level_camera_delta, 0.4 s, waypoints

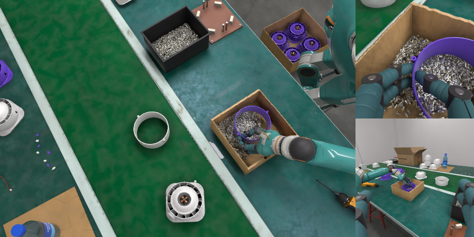R 316 794 920, -36 10 -93, -93 1 36, 126, tips 0 -75 146, 12 74 147, -12 74 147. L 156 1098 354, -61 69 39, 54 0 84, 0, tips 0 8 143, 12 -8 146, -12 -8 145. Camera 1146, -6 93 37, 100 7 0

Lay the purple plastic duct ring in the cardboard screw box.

R500500500 L500502500500500499522t500514502i500488501m500488501
